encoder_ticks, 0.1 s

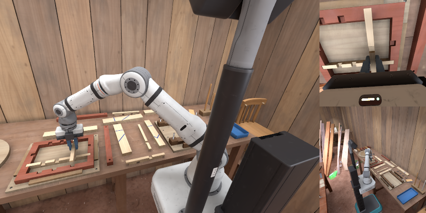R joints -58 48 75 0 57 57, 409 550 67, 0 -1 -100, 2 -100 1, 15. Torso joints 500. Base. Camera -291 395 626, 83 -35 -43, -35 -93 9
1391,2591,2905,2043,2700,2694,15,500,0,0,2048

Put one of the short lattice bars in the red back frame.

1391,2599,2908,2044,2687,2694,8,500,0,0,2048
